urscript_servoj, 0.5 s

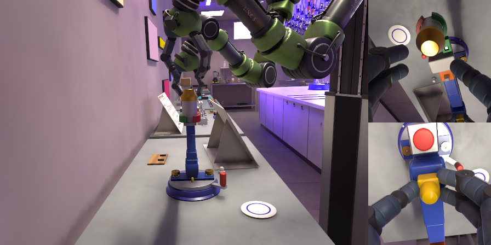R joints -26 19 106 -24 -95 -147, 557 -38 333, -5 1 -100, -96 27 5, 16, tips 0 -17 144, 12 16 146, -12 16 146. L joints 7 32 100 31 -104 153, 626 222 413, -10 -7 -99, 78 -62 -3, 44, tips 0 31 145, 12 -30 146, -12 -30 147. Torso joints 842. Base. Camera 791 873 415, -22 -96 -18, -97 23 -4
servoj([-0.4461, 0.3390, 1.8521, -0.4177, -1.6630, -2.5708]) # right
rq_move(222) # right
set_thumb([0.000, -0.017, 0.144]) # right
set_index([0.012, 0.016, 0.146]) # right
set_middle([-0.012, 0.016, 0.146]) # right
servoj([0.1190, 0.5661, 1.7397, 0.5442, -1.8196, 2.6696]) # left
rq_move(166) # left
set_thumb([0.000, 0.031, 0.145]) # left
set_index([0.012, -0.030, 0.146]) # left
set_middle([-0.012, -0.030, 0.147]) # left
set_torso([0.842])
set_base([0.000, 0.000, 0.0000])

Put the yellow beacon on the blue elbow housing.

servoj([-0.4486, 0.3380, 1.8496, -0.4203, -1.6579, -2.5675]) # right
rq_move(252) # right
set_thumb([0.000, -0.003, 0.139]) # right
set_index([0.012, 0.003, 0.141]) # right
set_middle([-0.012, 0.003, 0.141]) # right
servoj([0.1192, 0.5679, 1.7351, 0.5442, -1.8179, 2.6685]) # left
rq_move(167) # left
